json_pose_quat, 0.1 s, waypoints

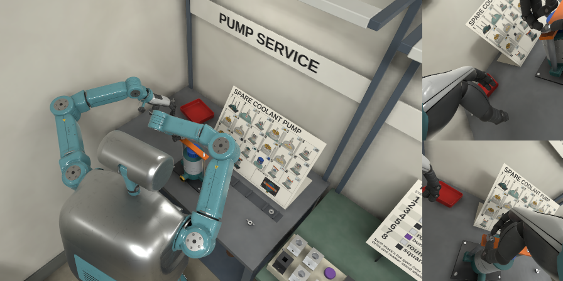R 501 61 191, 10 10 -99, 81 -59 2, 10, tips 16 26 107, 18 58 108, 6 44 65. L 582 223 173, 1 0 -100, -81 59 0, 66, tips 15 -6 125, 24 -87 125, 7 -87 125. Base. Camera -255 -453 1240, 58 30 -76, 48 -88 3
{"right": {"position": [0.501, 0.061, 0.191], "rotation": [0.023, -0.890, -0.451, -0.066], "gripper": 0.010, "thumb": [0.016, 0.026, 0.107], "index": [0.018, 0.058, 0.108], "middle": [0.006, 0.044, 0.065]}, "left": {"position": [0.582, 0.223, 0.173], "rotation": [0.003, -0.453, 0.892, -0.001], "gripper": 0.066, "thumb": [0.015, -0.006, 0.125], "index": [0.024, -0.087, 0.125], "middle": [0.007, -0.087, 0.125]}, "base": [0.000, 0.000, 0.000]}

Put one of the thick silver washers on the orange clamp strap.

{"right": {"position": [0.501, 0.061, 0.200], "rotation": [0.020, -0.888, -0.455, -0.064], "gripper": 0.012, "thumb": [0.016, 0.024, 0.106], "index": [0.019, 0.059, 0.108]}, "left": {"gripper": 0.067}}
